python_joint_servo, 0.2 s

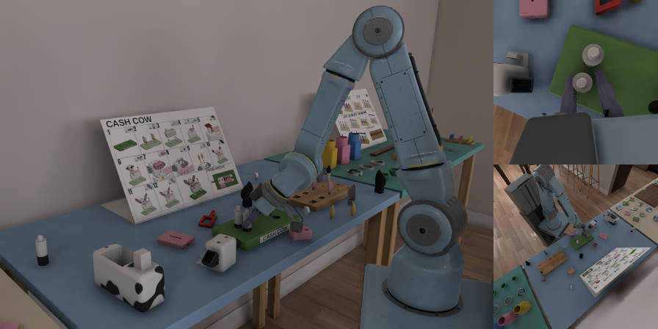R joints 22 17 22 145 8 -23 -5, 468 -4 52, 63 6 -78, 9 -100 0, 27. Torso joints 405. Base. Camera 191 893 461, 29 -92 -27, -95 -31 2
arm.servo_j([0.388, 0.296, 0.382, 2.538, 0.137, -0.405, -0.086])
arm.gripper.move(0.027)
torso.move(0.405)
base.move(0.000, 0.000, 0.000)

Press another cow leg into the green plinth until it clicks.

arm.servo_j([0.386, 0.297, 0.379, 2.537, 0.138, -0.402, -0.088])
arm.gripper.move(0.034)
